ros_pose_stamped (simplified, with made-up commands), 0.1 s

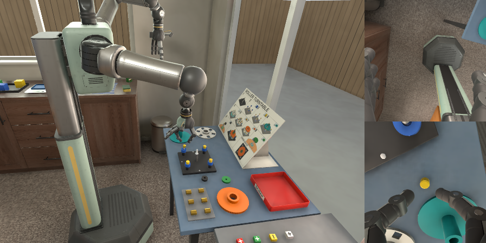R 452 -166 47, 0 0 -100, -86 51 0, 29, tips 0 -24 145, 23 102 129, 0 22 146, -23 102 129. L 420 270 415, 0 0 -100, 0 -100 0, 126, tips 0 76 145, 23 -74 147, 0 -74 147, -23 -74 147. Base. Camera 91 -1064 696, 31 82 -48, 94 -34 4
right_pose: {position: {x: 0.4518, y: -0.1662, z: 0.0471}, orientation: {x: -0.497, y: 0.867, z: 0.000, w: 0.000}}
right_gripper: {position: 0.0285}
right_thumb: {thumb_x: 0.0000, thumb_y: -0.0244, thumb_z: 0.1447}
right_index: {index_x: 0.0230, index_y: 0.1023, index_z: 0.1290}
right_middle: {middle_x: 0.0000, middle_y: 0.0218, middle_z: 0.1464}
right_ring: {ring_x: -0.0230, ring_y: 0.1021, ring_z: 0.1292}
left_pose: {position: {x: 0.4201, y: 0.2695, z: 0.4154}, orientation: {x: -1.000, y: 0.000, z: 0.001, w: 0.000}}
left_gripper: {position: 0.1261}
left_thumb: {thumb_x: 0.0000, thumb_y: 0.0757, thumb_z: 0.1449}
left_index: {index_x: 0.0230, index_y: -0.0740, index_z: 0.1466}
left_middle: {middle_x: 0.0000, middle_y: -0.0740, middle_z: 0.1466}
left_ring: {ring_x: -0.0230, ring_y: -0.0740, ring_z: 0.1466}
base: {forward: 0.0000, left: 0.0000, turn_left: 0.000}

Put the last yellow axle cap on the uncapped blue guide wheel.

right_pose: {position: {x: 0.4503, y: -0.1683, z: 0.0278}, orientation: {x: -0.497, y: 0.868, z: 0.000, w: 0.000}}
right_gripper: {position: 0.0283}
right_thumb: {thumb_x: 0.0000, thumb_y: -0.0242, thumb_z: 0.1446}
right_index: {index_x: 0.0230, index_y: 0.1020, index_z: 0.1293}
right_middle: {middle_x: 0.0000, middle_y: 0.0223, middle_z: 0.1463}
right_ring: {ring_x: -0.0230, ring_y: 0.1017, ring_z: 0.1296}
left_pose: {position: {x: 0.4204, y: 0.2697, z: 0.4152}, orientation: {x: -1.000, y: 0.000, z: 0.001, w: 0.000}}
base: {forward: -0.0001, left: 0.0001, turn_left: 0.000}
